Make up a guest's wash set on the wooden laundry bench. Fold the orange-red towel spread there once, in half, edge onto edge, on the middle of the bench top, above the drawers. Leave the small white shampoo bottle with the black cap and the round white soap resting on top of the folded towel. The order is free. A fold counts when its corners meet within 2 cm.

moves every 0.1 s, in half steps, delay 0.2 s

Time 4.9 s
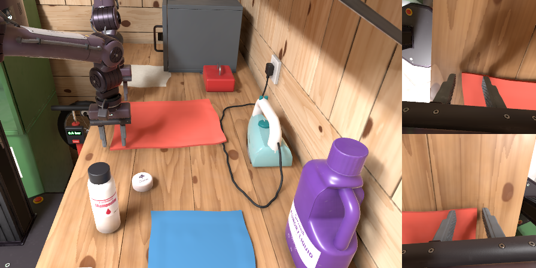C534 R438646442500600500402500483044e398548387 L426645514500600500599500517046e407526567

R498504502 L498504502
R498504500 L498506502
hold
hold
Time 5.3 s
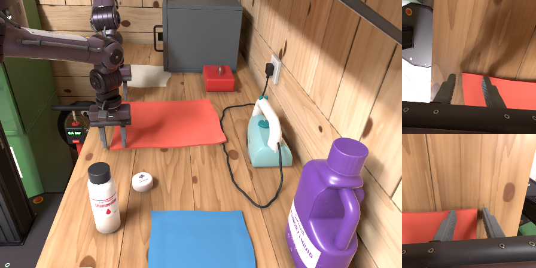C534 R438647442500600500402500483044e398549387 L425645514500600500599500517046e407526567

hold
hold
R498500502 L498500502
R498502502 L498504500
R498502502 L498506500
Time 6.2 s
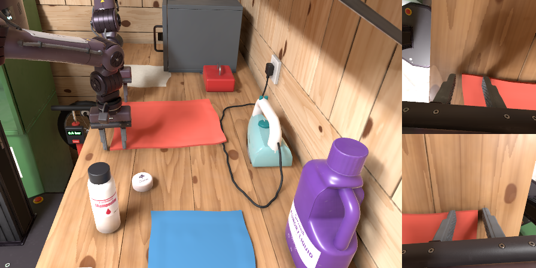C534 R438648442500600500402500483044e398549387 L426647514500600500599500517046e407527567

R496500502
L498502502
R498502500
hold
R498500502 L496500500
R498500502
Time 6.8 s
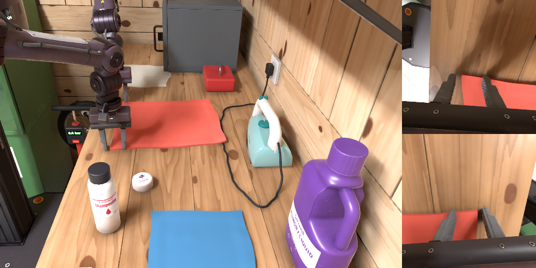C534 R438648442500600500402500483044e398550387 L426647514500600500599500517046e407528567

L498500502
hold
hold
L498500502
R498502502 L498502502
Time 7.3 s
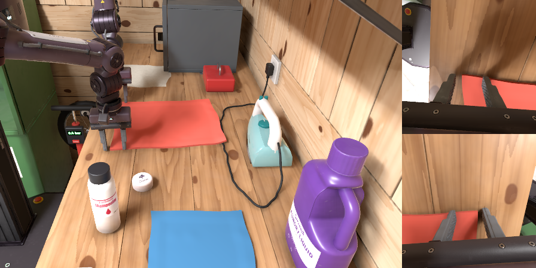C534 R438649442500600500402500483044e398550387 L425647514500600500599500517046e407528567

L498504500
R498502500 L498504500
L498504502
hold
hold
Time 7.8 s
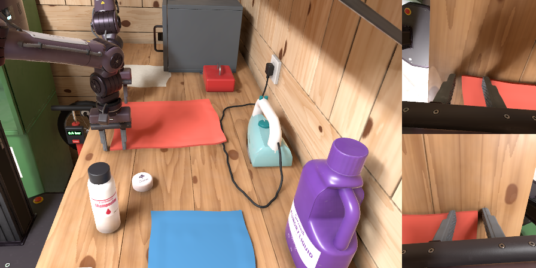C534 R438649442500600500402500483044e398550387 L425648513500600500599500517046e408529567

hold
hold
R498504502 L498502502
L498504502
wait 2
R498502500500500500491 L498504502500500500491
R498504500
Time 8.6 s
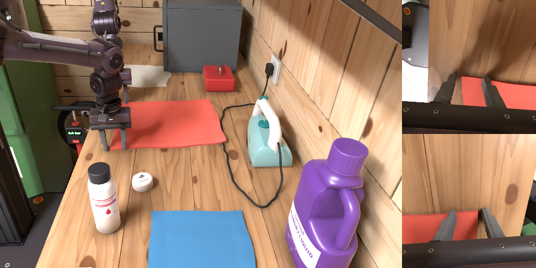C534 R438649442500600500402500483044e399550387 L425649514500600500599500517046e408529567

R498504502500500500482 L498504502500500502482
L498506502
R498506500498500502474 L496506502500500502481
L492506502
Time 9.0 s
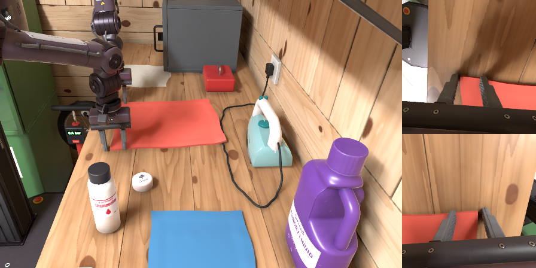C534 R438649442501600500402501483044e398550387 L426649514501600500599499517030e408529567

R496504500500500502465 L492508502500500502491
hold
R494506500498500502490 L492506502500500502495
R494506498498500502490 L494506502500500502495
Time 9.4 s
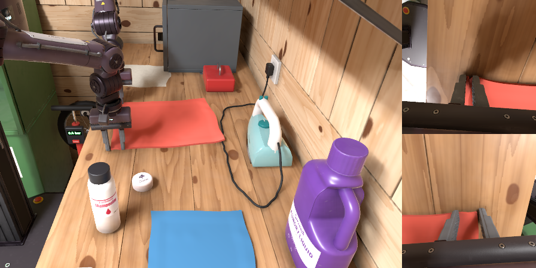C534 R439649442501600501402501482026e398550387 L426649513501600499599499517010e408529567

R494508498498500502495 L494508502
hold
R498506500498500500490
R496506498498500502491 L494508502500500502490
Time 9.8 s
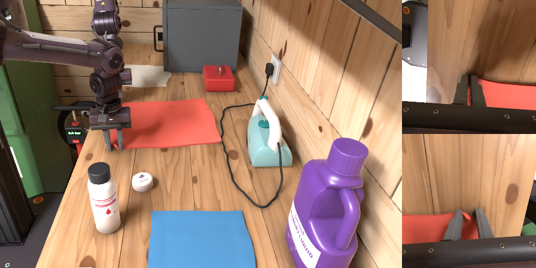C534 R438649442501600500402501482023e398550387 L426649513501600499598499517005e408529567

R494506498498500502495
hold
hold
hold
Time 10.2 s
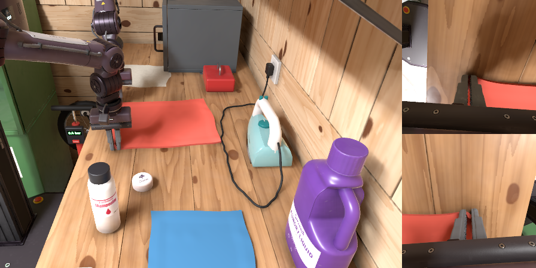C534 R438649442501600500402501482010e399550387 L426649513501600499598499517004e408529567

hold
R496496498 L496496502
R500480500500500502500 L498480504
R506456502500502502500 L506456504502500502500
R508434502 L510436504
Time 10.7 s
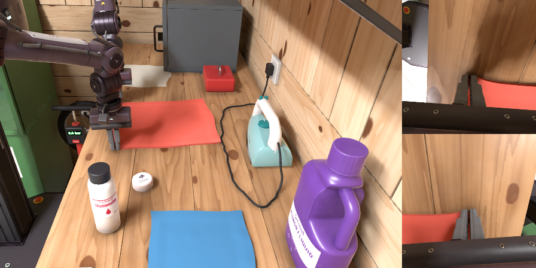C534 R438649442501600500402501482003e398550387 L426648513500600499598500517004e408529567

R510424504e506458506 L512426504e490480504
R514424505e508442512 L514424505e482456503
R520424507e509438516 L520426507500502498500e478446499
R524426505500500498500e507438518 L524426505e480456501
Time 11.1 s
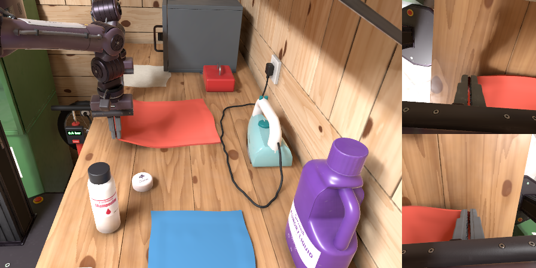C534 R441636442500600500401500483003e398544387 L428636514500600500598500517004e405523570

R528430505e505440520 L526430505500500498500
R530436507500500496500e505444524 L528438507
R524454507e505458522 L524456507502500498500
R514470505e505474516 L516472505
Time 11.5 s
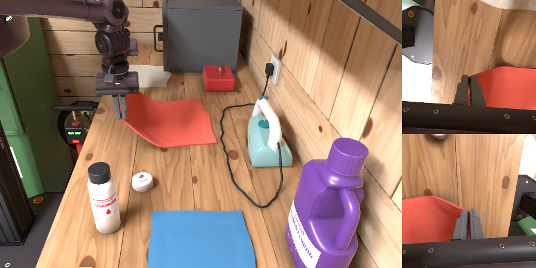C534 R446620443501600500401501483003e399530390 L434620515501600500599499517004e400512571

R506486502e504488510 L506486502500500498500
hold
hold
hold
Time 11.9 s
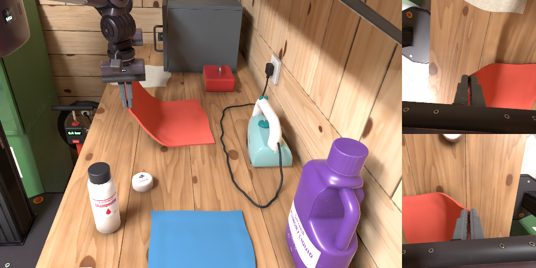C534 R451613444502600500401502483003e399524393 L438613515502600501599498517004e398509570

hold
hold
R496498500 L496498504
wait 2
L496500502
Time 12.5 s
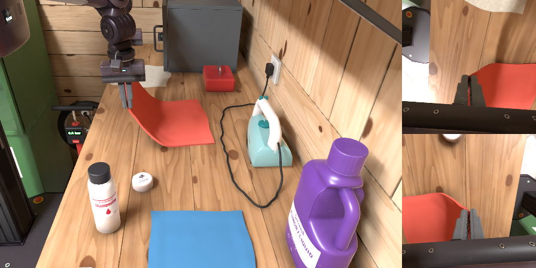C534 R450613443502600500401502483003e399524393 L438613515502600501599498517004e398509571

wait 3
R510498504500498496500 L510498504500500498500
R526496507502498494500 L526496507502500494500
R550494510502498490500 L550496510502498490500
R571494513501496486500 L569496511501498486500
